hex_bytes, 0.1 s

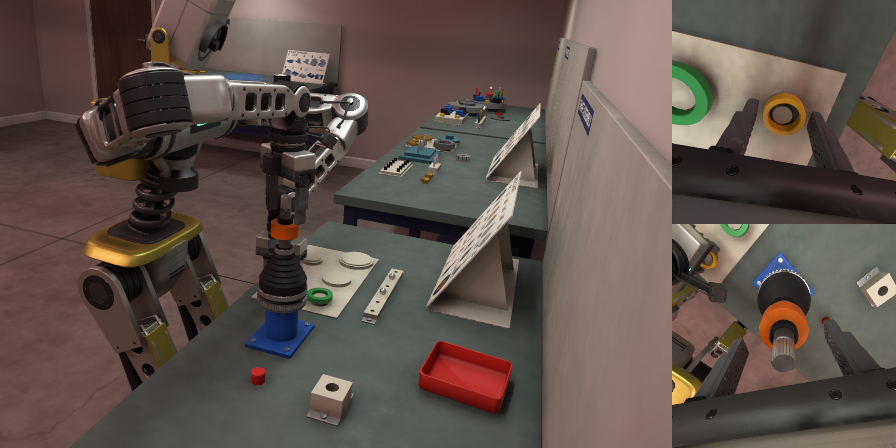R -72 351 984, 0 100 0, 65 0 -76, 80. L -92 604 1170, 0 100 0, -94 0 34, 52. Base. Camera 632, 2 35 94, 100 -7 0

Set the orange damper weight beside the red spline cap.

7FF7FF86580080080045D7FF7FF78E800800800860800800800
